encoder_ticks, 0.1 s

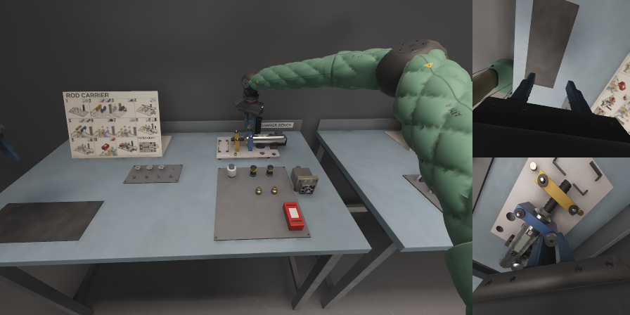R joints 106 19 -119 70 -67 74 -101, 955 -65 106, 0 0 -100, 57 82 0, 24. L joints 76 96 -64 117 97 -100 -65, 527 638 215, 0 0 -100, 100 6 0, 62. Torso joints 623. Base. Head 0 38. Camera 147 5 539, 79 0 -62, 0 -100 0
3253,2261,699,2850,1281,2886,901,24,2918,3145,1315,3384,3150,915,1312,62,623,0,0,2048,2046,2477

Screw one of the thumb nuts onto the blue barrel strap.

3268,2251,667,2848,1309,2870,1211,0,2918,3144,1314,3384,3149,916,1312,62,624,0,0,2048,2046,2477
